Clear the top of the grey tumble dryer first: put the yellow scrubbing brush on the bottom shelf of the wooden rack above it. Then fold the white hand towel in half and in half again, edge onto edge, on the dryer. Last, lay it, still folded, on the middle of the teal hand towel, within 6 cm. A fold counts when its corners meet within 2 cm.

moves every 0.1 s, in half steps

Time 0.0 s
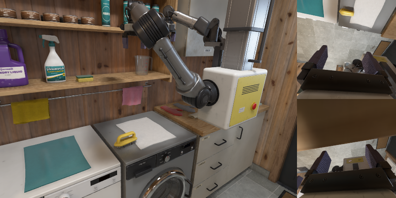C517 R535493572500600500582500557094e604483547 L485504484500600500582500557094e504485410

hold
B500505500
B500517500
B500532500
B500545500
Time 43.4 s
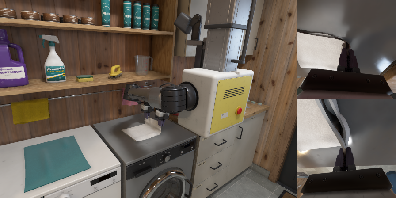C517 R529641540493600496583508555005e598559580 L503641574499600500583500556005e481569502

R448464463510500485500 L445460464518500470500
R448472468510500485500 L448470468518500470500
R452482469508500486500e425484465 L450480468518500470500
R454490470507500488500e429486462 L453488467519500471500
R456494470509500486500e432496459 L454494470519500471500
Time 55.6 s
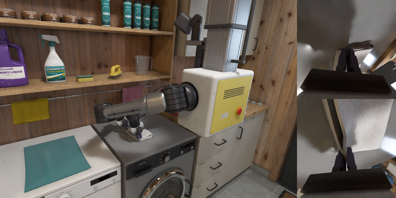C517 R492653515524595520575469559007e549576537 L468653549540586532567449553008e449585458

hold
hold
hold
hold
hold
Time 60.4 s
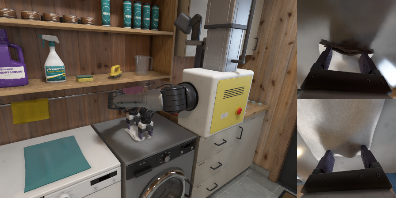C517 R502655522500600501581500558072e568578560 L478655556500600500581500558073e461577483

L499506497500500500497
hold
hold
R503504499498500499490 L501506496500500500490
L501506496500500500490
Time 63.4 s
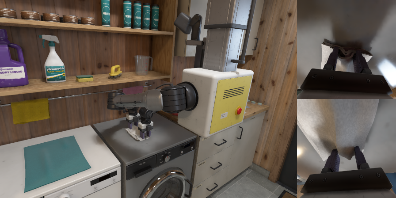C517 R502655522500600501581500558041e568578559 L478655556500600500581500558043e460577482

R505510493498500499490 L502508494500500500490
R502508494498500499490 L502508494500500500490
R504508495498500499490
R504508495498500499490 L503508497500500500490
R504508495498500499490 L503510497500500500490
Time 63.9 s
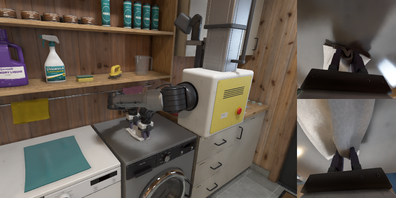C517 R502655521500600500581500558019e568578559 L478655555500600500581500558026e460577482

R504508495498500499490 L503510497500500500490
R504508495498500499491 L503508497500500500490
R504508495499500497492 L501508496500500500490
R504508495499500497492 L501508496500500500490
R504508495498500499492 L501510496500500500491
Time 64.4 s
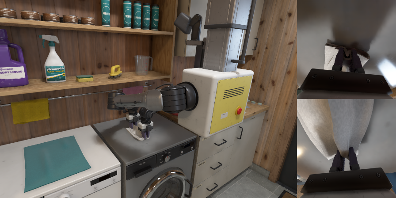C517 R502655521500600501581500558016e568578559 L478655555500600500581500558019e460577482

L501508496500500500491
R504498495 L501498496502500501491
R504486495498500499494 L501486496
R501466496498500499494 L501464496
R501446498498500499494 L500444500
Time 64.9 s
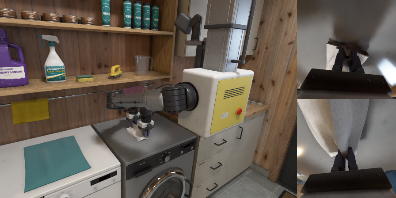C517 R503651521500600500581500558010e568576560 L478651555500600500581500558018e459575481

R497438501498500499495 L499438502
R497444501500500500495 L499444502e489462500
R501456498500500500495 L501458498e492470499
R501468498 L500470500
R500484500 L500484500
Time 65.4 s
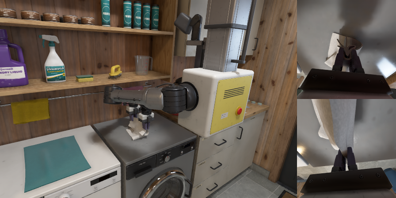C517 R503637521500600500581501558009e569568563 L478637555500600500581500558018e456567480

hold
hold
hold
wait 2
L500500500
R500504500502500501500
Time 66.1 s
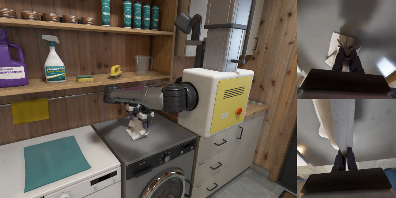C517 R503637521500600500581500558009e569567563 L478637555500600500581500558018e456566480

R499512504507500505500 L500500500507500505500
R496522505512500509500 L500500500514500509500
R496532505519500512500 L500500500518500513500
R495538507524500516500 L500500500522500515500
R495540509523500517500 L500498500524500516500
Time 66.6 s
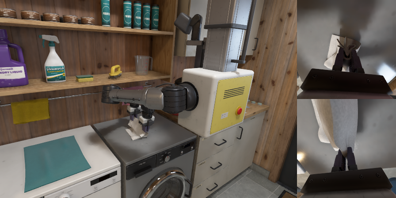C517 R502644522490599514581500558009e567569562 L478637555490599513581500559018e453566477

R495540509521500517500 L500498500524500516500
R495538507520500514500 L500498500522502515500
R496532505518500513500 L500498500520502514500e493494491
R496526505515500510500 L499498502517500513500
R499518504512500509500 L499498502512500509500
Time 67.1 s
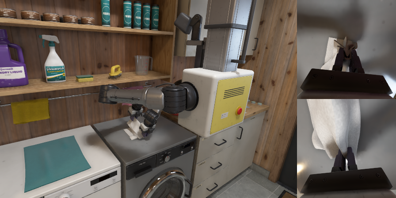C517 R500653524478592531581500558009e565573558 L478636555477592532581500558018e451565474

R499508502
hold
R499504502500500500500
hold
R500502500
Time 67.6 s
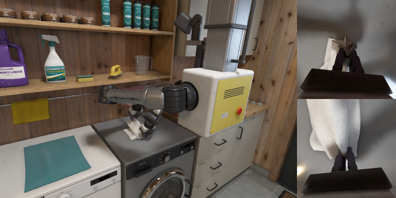C517 R500654524475591534581500558009e565574558 L478636555476591534581500558018e451565473

hold
hold
R500494500493500495500 L500500500495500496500
R501482498486500491500 L500502500488500491500
R500468500480500486500 L500502500481500488500
R500460500477500483500 L500502500476500484500
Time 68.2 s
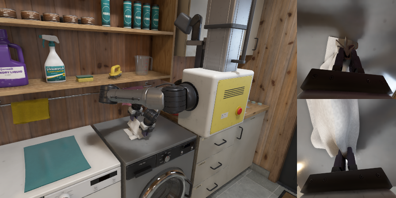C517 R500650524481595526581500558009e566572560 L478637555481595526581500558018e452565475

R499456502473500481500 L503502499474500484500
R500454500471500481500 L501504498474500484500
R500452500473500481500 L503506499476500484500
R500450500473500481500 L501506498478498485500
R500450500473500481500 L501506498477498487500
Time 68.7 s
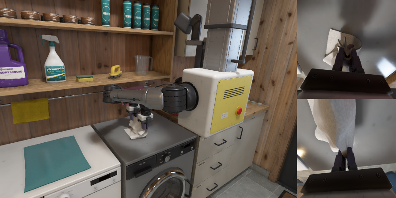C517 R501639524499600501581500558009e568567563 L478636555501600500581499558018e455566480

R498448499473500481500 L500506500477500487500e522506526
R500448500475500482500 L500506500477500487500
R500448500477500483500 L500506500477500487500
R500452500479500483500 L501508498479500488500
R500458500480498486500 L501506498483500489500
